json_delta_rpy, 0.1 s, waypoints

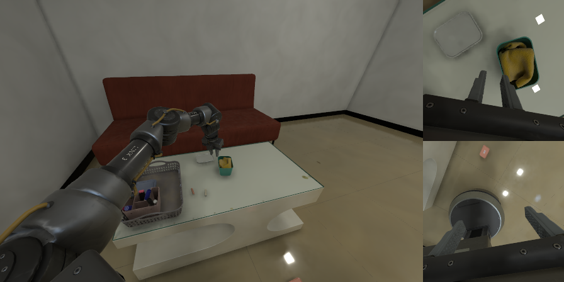R 300 -240 805, 0 0 -100, 0 -100 0, 110. L 738 356 558, 27 2 -96, 1 -100 -1, 27. Camera 129 44 1039, 76 41 -50, 48 -88 0

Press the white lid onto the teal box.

{"right": {"position": {"x": 0.2, "y": -0.2, "z": 0.2}}, "left": {"position": {"x": -22.3, "y": 46.2, "z": 12.1}, "rotation": {"roll": -0.3, "pitch": 7.8, "yaw": 0.0}}}
